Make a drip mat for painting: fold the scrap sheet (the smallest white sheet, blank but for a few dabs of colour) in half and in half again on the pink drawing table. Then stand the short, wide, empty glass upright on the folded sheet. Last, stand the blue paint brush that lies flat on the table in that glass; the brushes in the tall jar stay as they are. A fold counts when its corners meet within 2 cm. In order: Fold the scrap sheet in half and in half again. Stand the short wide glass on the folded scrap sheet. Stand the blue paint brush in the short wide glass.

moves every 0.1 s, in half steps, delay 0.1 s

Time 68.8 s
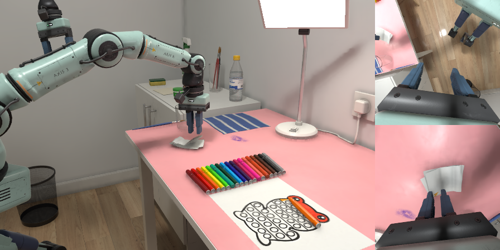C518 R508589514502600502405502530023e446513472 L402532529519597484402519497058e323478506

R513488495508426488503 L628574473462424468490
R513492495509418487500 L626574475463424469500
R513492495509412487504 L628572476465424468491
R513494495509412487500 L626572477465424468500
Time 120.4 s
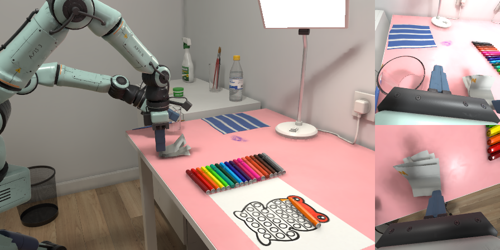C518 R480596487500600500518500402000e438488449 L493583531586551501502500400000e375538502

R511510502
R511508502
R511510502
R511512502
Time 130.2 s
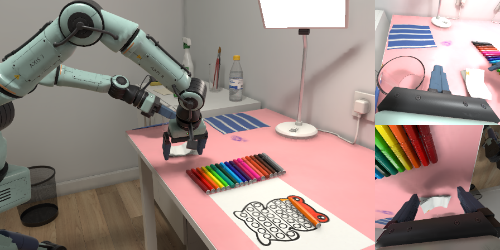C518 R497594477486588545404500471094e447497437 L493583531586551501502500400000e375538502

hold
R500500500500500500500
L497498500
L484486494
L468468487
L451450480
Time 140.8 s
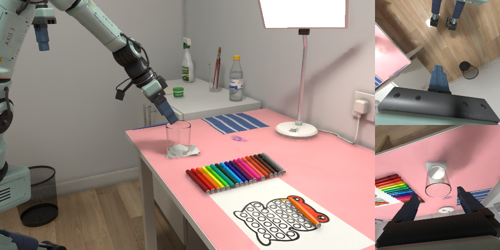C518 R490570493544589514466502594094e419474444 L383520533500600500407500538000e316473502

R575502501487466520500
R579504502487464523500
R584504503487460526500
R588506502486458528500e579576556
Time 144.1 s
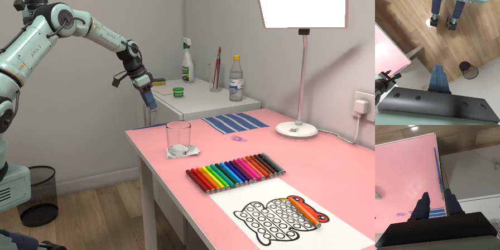C518 R466581561532594514460500592040e410498494 L383520534500600500407500538000e316473502

hold
hold
hold
R501518501500500500496
R506538503500500500490
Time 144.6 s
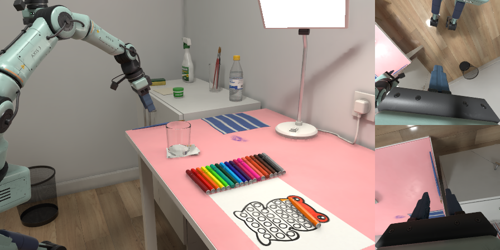C518 R465582561532594514461500592040e409498495 L383520533500600500407500538000e316473502

R509558502501500501500
R512566505
R509566505
R507560504
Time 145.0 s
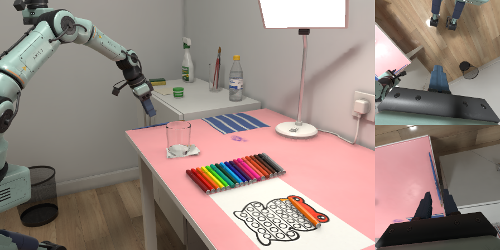C518 R466590562531594514461499592030e411503498 L383520533500600500407500538000e316473502

R503550503
R503540500500502500497
R500526500
hold
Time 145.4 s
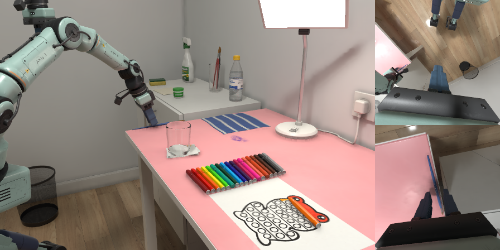C518 R467598562531594514461499592027e412507500 L383520533500600500407500538000e316473502

hold
R500502500
R500500500500500500473
hold
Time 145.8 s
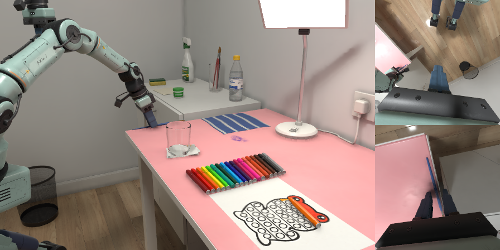C518 R467599562531594514461499592012e412507500 L383520533500600500407500538000e316473502

R500500500
hold
R500498500
R500484500
R500466500
R500444500
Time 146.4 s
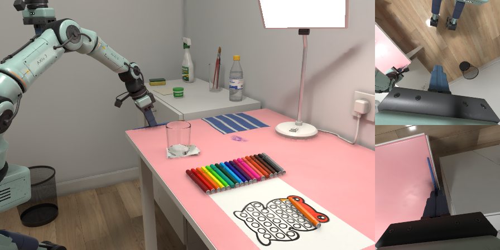C518 R467598562531594514461499592005e412506499 L383520533500600500407500538000e316473502

R500430500
R500428500e491468483
R500438500e491472486
R500458500e492482490
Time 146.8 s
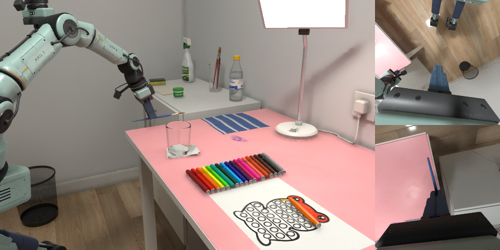C518 R467588562531594514461499592005e411502497 L383520533500600500407500538000e316473502

Re496492496
hold
hold
hold
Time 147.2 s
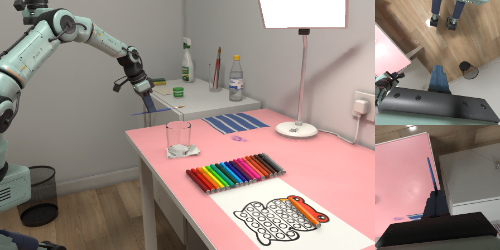C518 R467584562531594514461499592005e410501496 L383520533500600500407500538000e316473502

hold
R503486479503506511500
R506470454505514521500
R512448422507524536500
R514434402511530548500
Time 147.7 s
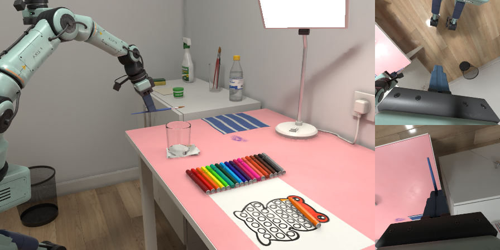C518 R468582559526595514465495594005e413497492 L383520534500600500407500538000e316473502

R515422389510536555500
R515418383511538559500
R516414382511538559500
R516414382511538559500
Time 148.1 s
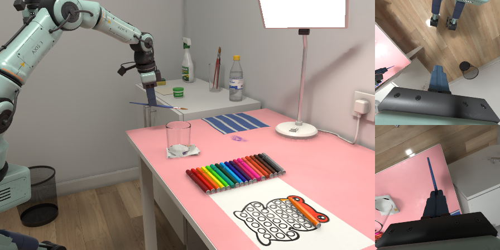C518 R470570542502598517487483598005e422489477 L383520533500600500407500538000e316473502

R516412382511538559500
R517410383511538559500
R517408383511538559500
R519408384512538557500
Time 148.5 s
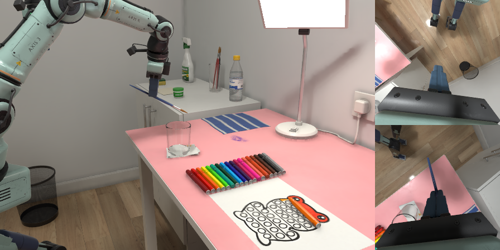C518 R473557523476594526513477596005e428486465 L383520533500600500407500538000e316473502

R519410387512536557500
R519420393511536553500
R520454410509530546500
R522494428507524536500
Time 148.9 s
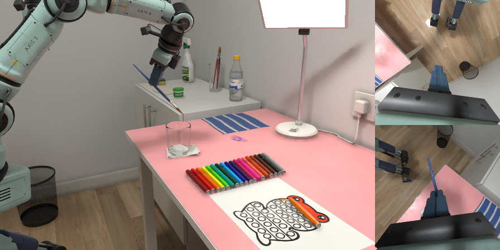C518 R476543506456581538539479590005e432486457 L383520533500600500407500538000e316473502

R521540454
R520570475502506513500
R516590488
R515596495
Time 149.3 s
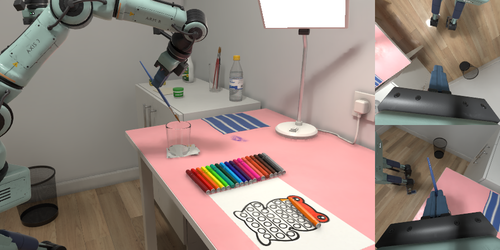C518 R479548499449574544548482586005e437491458 L383520533500600500407500538000e316473502

R515590495
R514578497
R511562497
R510548498
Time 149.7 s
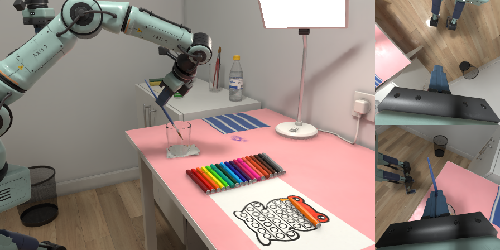C518 R481562498448574544548483586005e441496460 L383520533500600500407500538000e316473502

R504530498
R503516500
hold
R500502500
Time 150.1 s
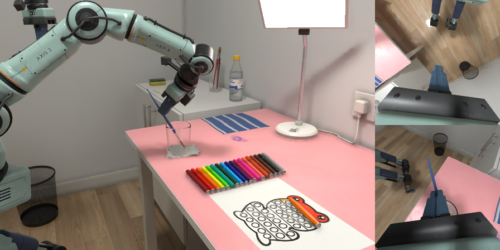C518 R482567498449574544549483586005e443498460 L383520533500600500407500538000e316473502

hold
hold
R500500500500500500535
hold
hold
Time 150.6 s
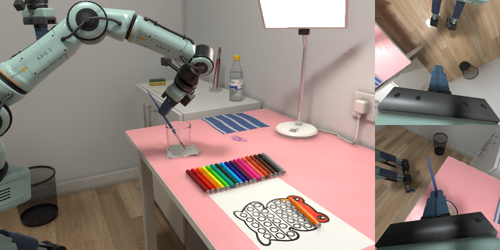C518 R482567498449574544548483586029e443498460 L383520533500600500407500538000e316473502

hold
R507490495
R516470485
R529444475500500500511
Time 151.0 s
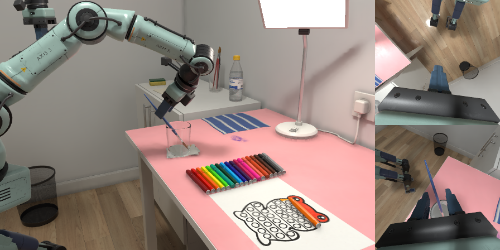C518 R483566497449574544548483586040e443498460 L383520533500600500407500538000e316473502

R537418469
R541396464500502500527
R540380466
R533388470500500500515
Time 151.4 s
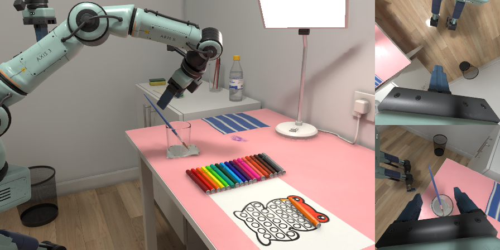C518 R489552492449574544549483585078e445499457 L383520533500600500407500538000e316473502

R523412478
R515440487e521518471
R511458491e521516462
R510466492e521514454
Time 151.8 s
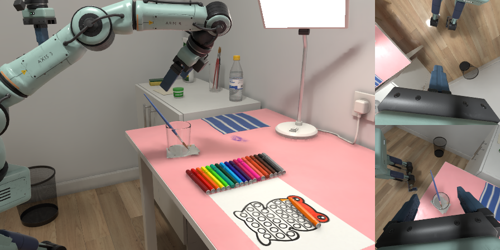C518 R492540489449574544548483586093e448502453 L383520534500600500407500538000e316473502

R507474493e515510463
hold
R501492499
hold
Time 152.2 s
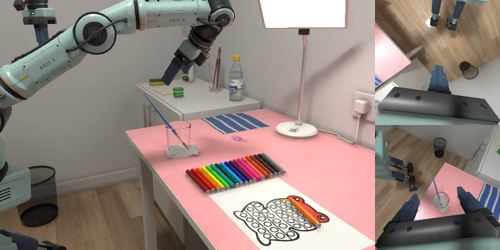C518 R493537488449574544549483586093e450503448 L383520533500600500407500538000e316473502

hold
hold
hold
hold
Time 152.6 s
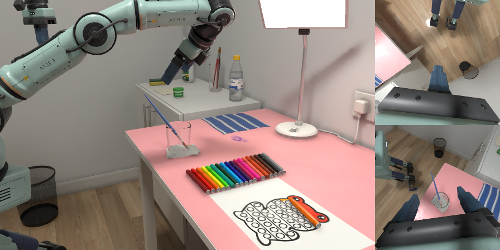C518 R493536488449574544549483586093e450503448 L383520533500600500407500538000e316473502

hold
hold
hold
hold
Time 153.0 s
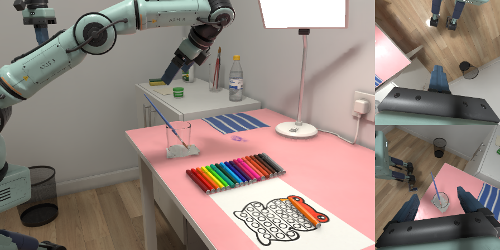C518 R493536488449574544549483586093e450503448 L383520533500600500407500538000e316473502

done
